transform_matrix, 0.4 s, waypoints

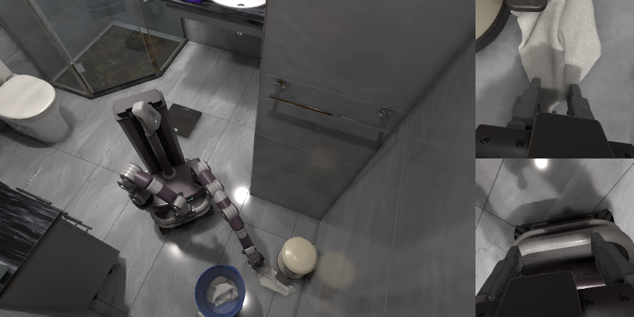R 286 15 388, 0 0 -100, 0 -100 0, 94. L 668 333 38, 43 16 -89, 35 -94 0, 39. Camera 878 92 1950, -46 19 -87, 39 92 0
right matrix: 1.000 0.000 -0.001 0.286 0.000 -1.000 -0.002 0.015 -0.001 0.002 -1.000 0.388; gripper: 0.094
left matrix: 0.831 0.347 0.434 0.668 0.306 -0.938 0.164 0.333 0.464 -0.004 -0.886 0.038; gripper: 0.039

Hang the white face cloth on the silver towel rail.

right matrix: 1.000 0.000 0.000 0.286 0.000 -1.000 -0.001 0.014 0.000 0.001 -1.000 0.388
left matrix: 0.831 0.347 0.434 0.669 0.306 -0.938 0.164 0.337 0.464 -0.003 -0.886 0.020
